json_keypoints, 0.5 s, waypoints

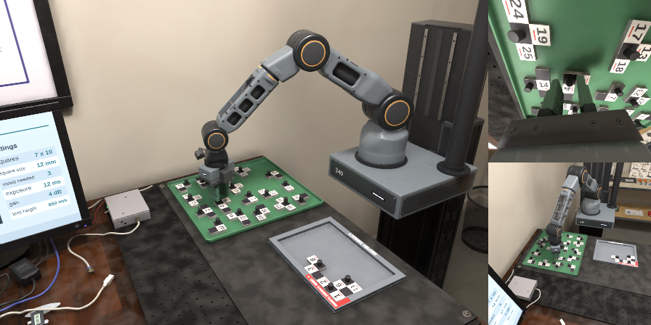R 559 -140 823, 1 0 -100, -94 -33 -1, 26. Base. Camera 936 817 1441, -39 -80 -45, -89 46 -4
{"arm": {"points": [558.0, -140.0, 943.4, 580.5, -132.9, 823.6, 537.5, -148.0, 823.3]}, "base": [0.0, 0.0, 0.000]}

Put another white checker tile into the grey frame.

{"arm": {"points": [558.5, -139.8, 929.3, 569.1, -137.0, 809.4, 550.2, -143.6, 809.3]}}
